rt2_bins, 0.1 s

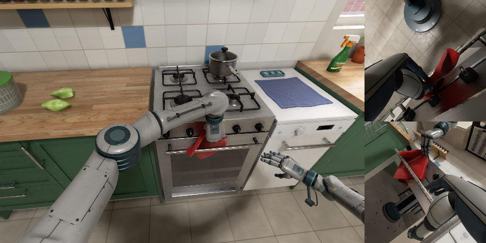R 629 -336 729, 53 45 -72, 28 71 64, 93, tips 15 -10 122, 21 103 119, 4 105 123, -12 105 119, -28 102 98. L 669 -36 868, 69 2 -72, 71 20 68, 0, tips 17 -39 123, 21 -53 121, 4 -50 124, -12 -48 120, -28 -50 106. Camera 133 11 1409, 74 10 -66, 14 -99 0

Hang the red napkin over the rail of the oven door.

0 128 128 128 128 128 128 0 128 128 128 128 128 128 128 128 128 128 128 128 128 128 128 125 126 121 130 123 128 254 128 128 128 128 128 128 128 128 128 128 128 128 128 128 128
